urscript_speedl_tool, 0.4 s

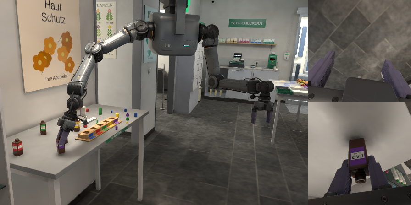R -469 521 1206, -33 91 -25, 61 0 -80, 34. L 656 446 1423, 0 100 0, -97 0 -25, 94. Base. Camera 1473, 1 24 97, 100 -3 0

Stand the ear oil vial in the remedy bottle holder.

speedl(in_tool([0.138, -0.120, -0.114, -0.25, 0.00, -0.55]), a=5) # right
rq_move(255) # right
speedl(in_tool([0.000, 0.000, 0.000, 0.00, 0.00, 0.00]), a=5) # left
rq_move(0) # left
set_base([0.000, 0.000, 0.000])
